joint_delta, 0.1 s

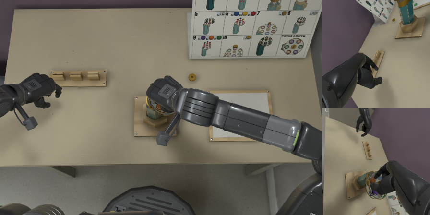R joints 116 25 -96 112 -93 53 -152, 420 52 216, 7 -2 -100, 45 89 1, 7, tips 16 32 124, 15 63 126, 7 45 63, -11 43 56, -22 42 51. L joints 110 99 -102 124 90 -56 -2, 379 385 128, 0 1 -100, -90 44 1, 13, tips 15 -27 125, 15 -67 125, 7 -44 74, -10 -40 66, -21 -39 60. Torso joints 228. Base. Camera 139 -16 1091, 30 7 -95, 25 -97 1

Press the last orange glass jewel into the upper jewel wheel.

R513502516489529515483506t500494500i500504500m500500501r500500501l500500501 L500500500500500500500499i500501500m500500500r500500500l500500500 B500500500
